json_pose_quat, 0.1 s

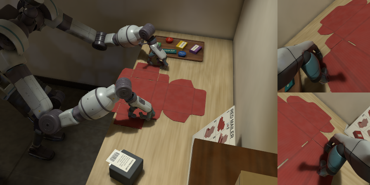R 848 -246 806, -13 -3 -99, 98 17 -13, 27, tips 24 25 134, 25 91 135, 8 55 93. L 849 243 804, -13 3 -99, -98 18 13, 27, tips 24 -26 133, 25 -91 135, 8 -55 93. Base. Camera 1061 -1302 1979, -15 72 -67, 97 23 2
{"right": {"position": [0.848, -0.246, 0.806], "rotation": [0.041, -0.643, -0.763, 0.053], "gripper": 0.027, "thumb": [0.024, 0.025, 0.134], "index": [0.025, 0.091, 0.135], "middle": [0.008, 0.055, 0.093]}, "left": {"position": [0.849, 0.243, 0.804], "rotation": [0.041, 0.639, -0.766, -0.052], "gripper": 0.027, "thumb": [0.024, -0.026, 0.133], "index": [0.025, -0.091, 0.135], "middle": [0.008, -0.055, 0.093]}, "base": [0.000, 0.000, 0.000]}

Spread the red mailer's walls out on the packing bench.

{"right": {"position": [0.826, -0.228, 0.805], "rotation": [0.045, -0.642, -0.763, 0.055], "gripper": 0.028, "middle": [0.009, 0.055, 0.093]}, "left": {"position": [0.827, 0.261, 0.804], "rotation": [0.044, 0.639, -0.766, -0.054], "thumb": [0.024, -0.025, 0.133]}}
